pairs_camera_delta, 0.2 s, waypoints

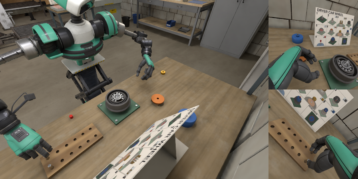R -354 231 519, 0 73 68, 86 35 -38, 28, tips 15 25 124, 24 68 125, 6 68 125, -10 40 66, -21 39 60. L 38 -80 793, -54 84 7, -69 -49 53, 28, tips 15 -25 124, 24 -68 125, 6 -68 125, -10 -41 66, -22 -40 60. Base. Camera 1471, 0 -74 -68

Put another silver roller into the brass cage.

R: position x=-10 y=+30 z=+16 rotation rx=-0.2 ry=-0.1 rz=+0.1 grip=+1 thumb thumb_x=+0 thumb_y=-1 thumb_z=+0 middle middle_x=+0 middle_y=+0 middle_z=+0 little little_x=+0 little_y=+0 little_z=-1 | L: position x=+0 y=+0 z=+0 grip=+1 thumb thumb_x=+0 thumb_y=+0 thumb_z=+0 index index_x=+0 index_y=+0 index_z=+0 middle middle_x=+0 middle_y=+1 middle_z=+0 ring ring_x=+0 ring_y=+0 ring_z=-1 little little_x=+0 little_y=+0 little_z=+0 | base forward=+0 left=+0 turn_left=+0.0
